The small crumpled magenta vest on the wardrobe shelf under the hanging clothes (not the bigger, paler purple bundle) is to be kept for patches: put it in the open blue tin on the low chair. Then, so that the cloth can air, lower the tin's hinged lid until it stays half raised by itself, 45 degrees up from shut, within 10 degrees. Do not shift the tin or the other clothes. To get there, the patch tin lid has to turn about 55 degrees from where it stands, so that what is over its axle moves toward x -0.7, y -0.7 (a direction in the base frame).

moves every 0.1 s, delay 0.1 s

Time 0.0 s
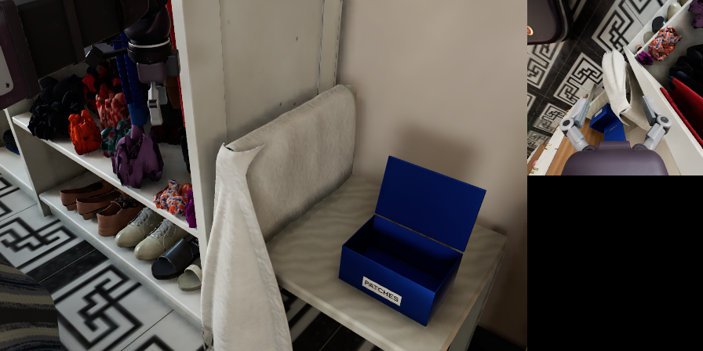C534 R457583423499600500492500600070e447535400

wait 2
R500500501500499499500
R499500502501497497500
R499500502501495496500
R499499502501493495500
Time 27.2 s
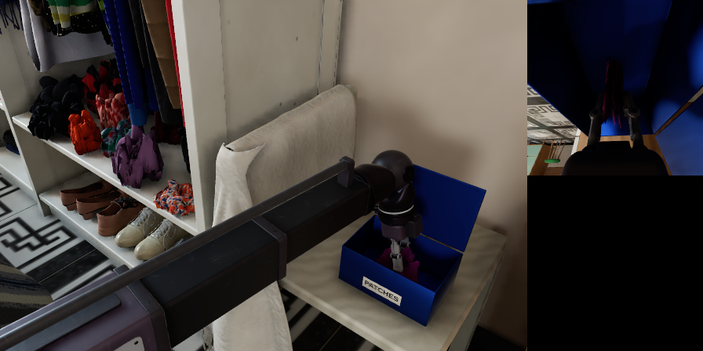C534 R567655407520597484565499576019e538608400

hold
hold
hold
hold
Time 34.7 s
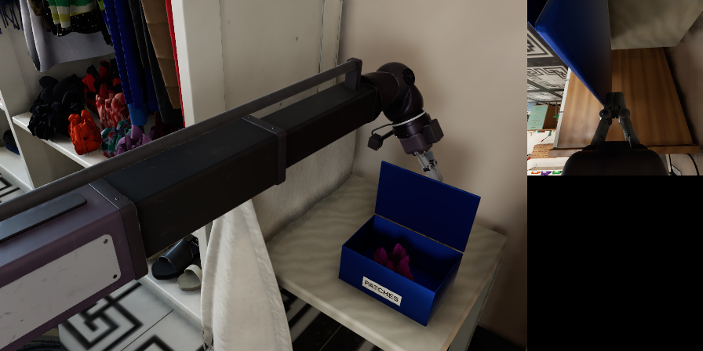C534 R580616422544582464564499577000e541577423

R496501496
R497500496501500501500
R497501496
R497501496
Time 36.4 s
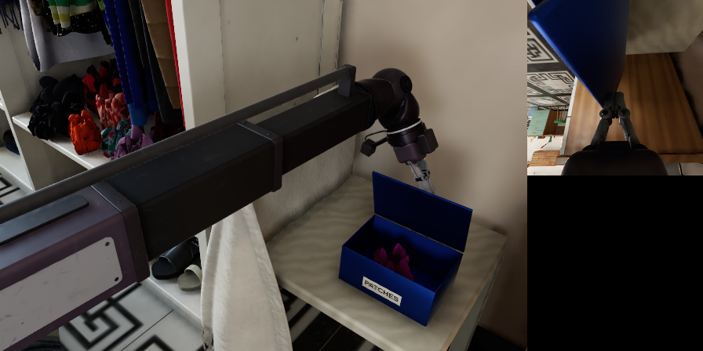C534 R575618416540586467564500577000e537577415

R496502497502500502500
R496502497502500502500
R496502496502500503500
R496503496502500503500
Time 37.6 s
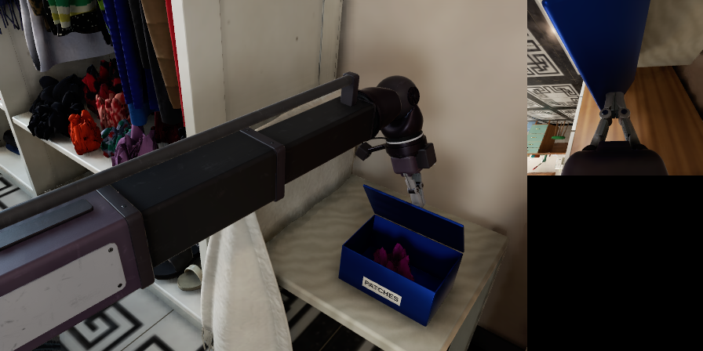C534 R570622411528593476565500576000e538577407

R497503497504500505500
R497503497504500506500
R497504497505500506500
R497504497506500507500
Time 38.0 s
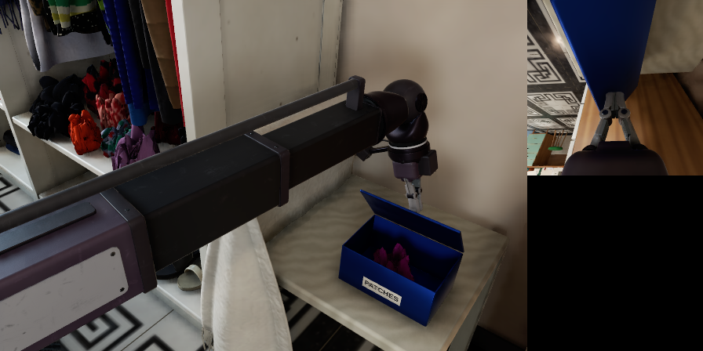C534 R569623410523596481564500576000e539577403

R496503497507500508500
R496502497507500508500
R497502498506500506500
hold
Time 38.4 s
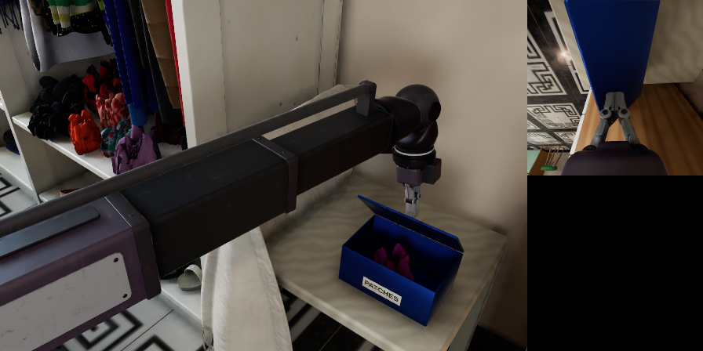C534 R567625408510599492565500576000e542577398

R500500500500500501500
hold
hold
R500498500
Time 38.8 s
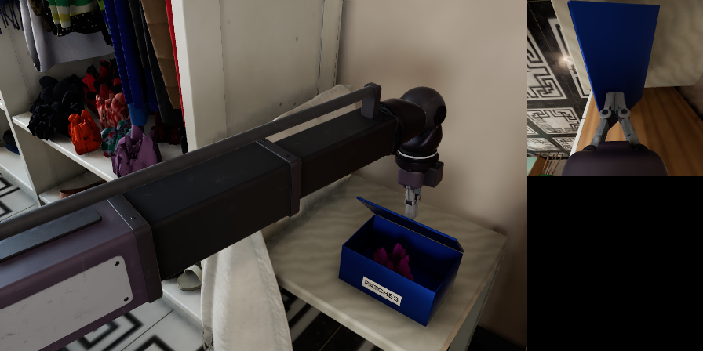C534 R567625408508600494565500576000e543577397

R500492500e500492500
R500484500e500484500
R500477500e500480500
R500472500e499478500
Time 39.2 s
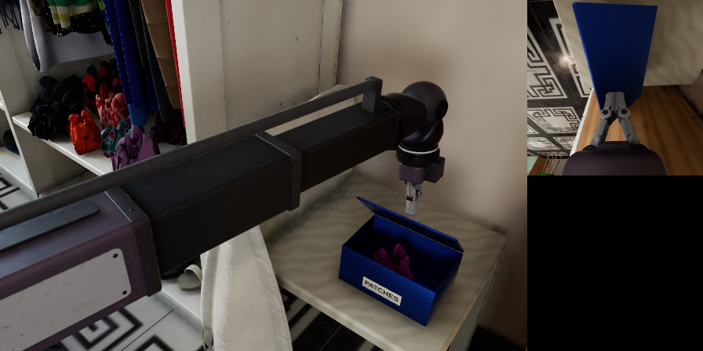C534 R567622408508600494565500576000e543574397

R500472500e499478500
R500472500e500478500
R500472500e500478500
R500472500e500479500
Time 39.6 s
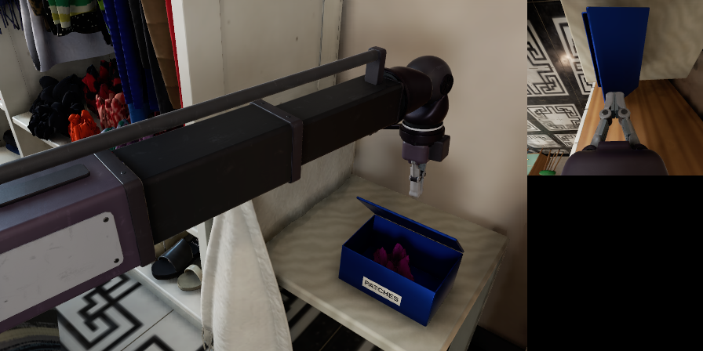C534 R567612408508599493565500576000e543563397

R500472500e500478500
R500476500e501478499
R500484500e501484499
hold
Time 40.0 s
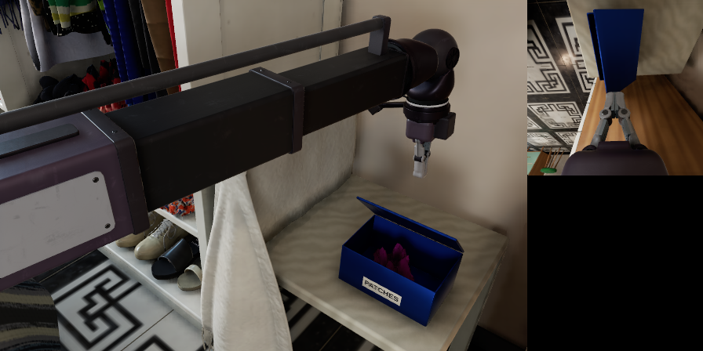C534 R567602408508599493565500576000e543553397

hold
hold
hold
R496500496500500500540
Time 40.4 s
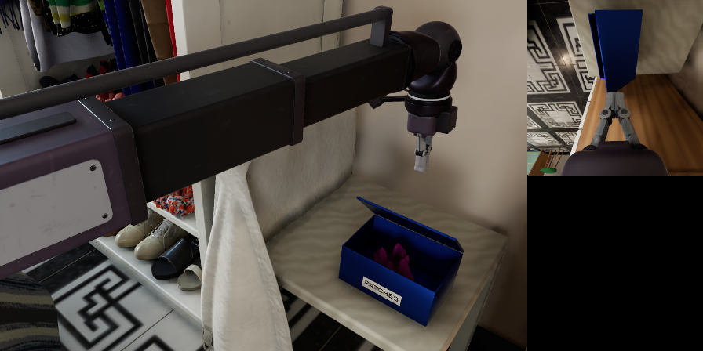C534 R567600408508600494565500576000e543552397

R492500492500500500540
R485500486500500500540
R480500482500500500540
R476500478500500500540
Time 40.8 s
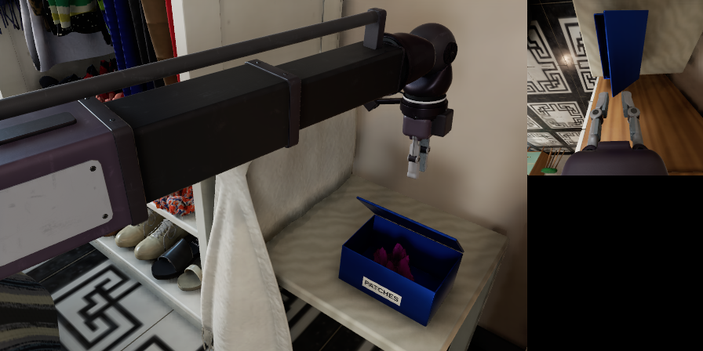C534 R563600405508600494565500576026e540552393

R475500477500500500530
R476500477
R480500479
R485500485
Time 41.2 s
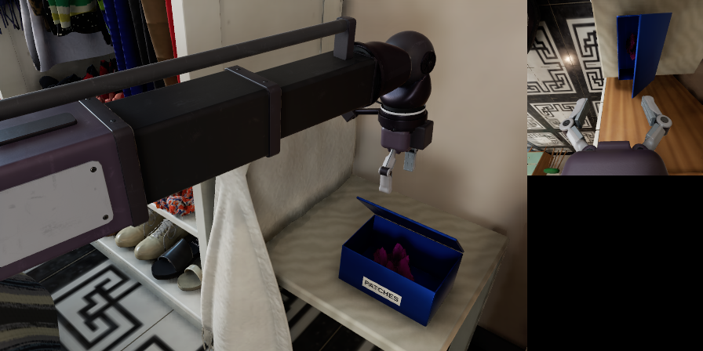C534 R553600395508600494564500576070e529552383

R490500491
R495500495
hold
R500500500
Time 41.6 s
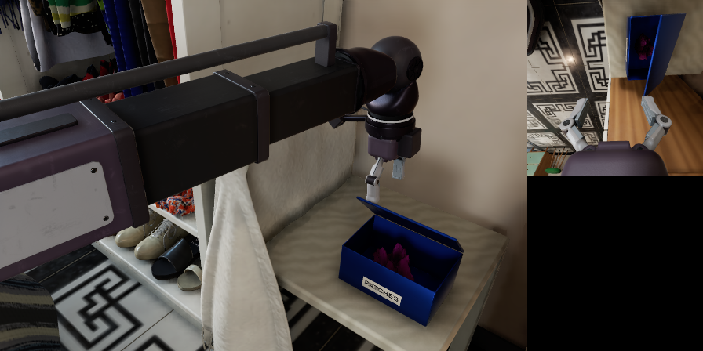C534 R548600390508600494564500576070e524552379

hold
hold
hold
hold
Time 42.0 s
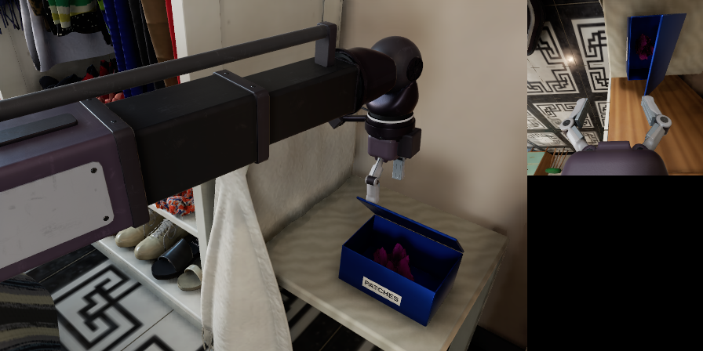C534 R548600390508600494565500576070e524552379

hold
hold
hold
hold
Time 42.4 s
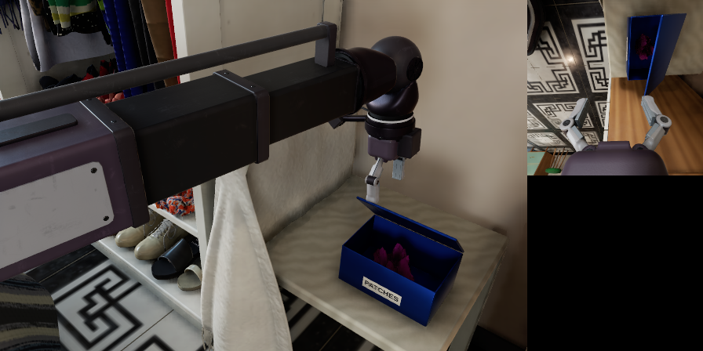C534 R548600390508600494565500576070e524552379

done
